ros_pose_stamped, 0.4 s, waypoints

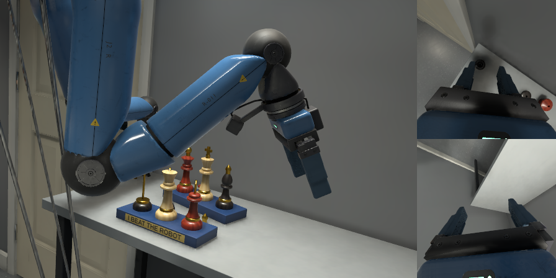R 376 -358 281, 41 -20 -89, 49 87 3, 94. L 552 533 78, 32 33 -89, 72 -69 0, 50. Base. Camera -178 -814 467, 58 79 -19, 81 -57 10
right_pose: {position: {x: 0.3755, y: -0.3578, z: 0.2811}, orientation: {x: 0.249, y: 0.939, z: -0.045, w: 0.232}}
right_gripper: {position: 0.0940}
left_pose: {position: {x: 0.5523, y: 0.5327, z: 0.0779}, orientation: {x: -0.893, y: -0.381, z: -0.220, w: 0.093}}
left_gripper: {position: 0.0501}
base: {forward: 0.0000, left: 0.0000, turn_left: 0.000}

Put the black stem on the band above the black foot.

right_pose: {position: {x: 0.3753, y: -0.3582, z: 0.2810}, orientation: {x: 0.250, y: 0.939, z: -0.045, w: 0.232}}
left_pose: {position: {x: 0.5538, y: 0.5545, z: 0.0625}, orientation: {x: -0.889, y: -0.388, z: -0.221, w: 0.095}}
base: {forward: 0.0002, left: 0.0000, turn_left: 0.000}
